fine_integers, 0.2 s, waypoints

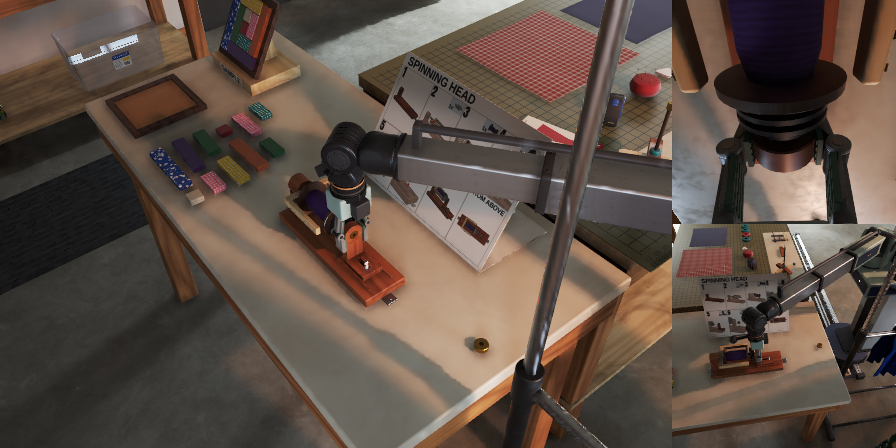R 782 520 79, 0 0 -100, 1 -100 0, 39. Camera 8 1016 1011, 62 -37 -70, -57 -82 -7
78239,51957,7881,31410,93,-9,3899

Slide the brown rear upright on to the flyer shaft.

78348,51843,7882,31321,88,-43,5615
